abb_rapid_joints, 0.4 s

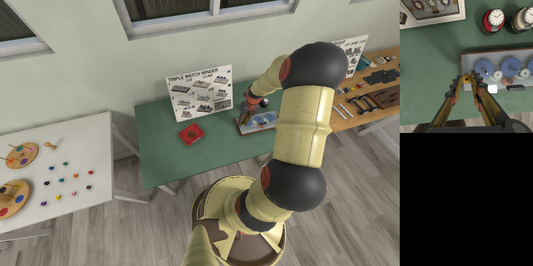R joints 15 12 37 97 0 34 158, 527 -135 80, 0 0 -100, 11 -99 0, 23. Torso joints 254. Base. Camera 41 184 887, 47 -4 -88, -9 -100 0
MoveAbsJ [15.3,12.0,37.3,96.5,0.1,33.8,158.4], vmax, fine, tool0;
g_MoveTo 23.4;
Set_torso [253.8];
Set_base [0.0,0.0,0.0];

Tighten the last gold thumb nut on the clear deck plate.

MoveAbsJ [15.3,12.1,37.3,96.5,0.1,33.8,158.4], vmax, fine, tool0;
g_MoveTo 35.6;
Set_base [0.0,-0.1,0.0];
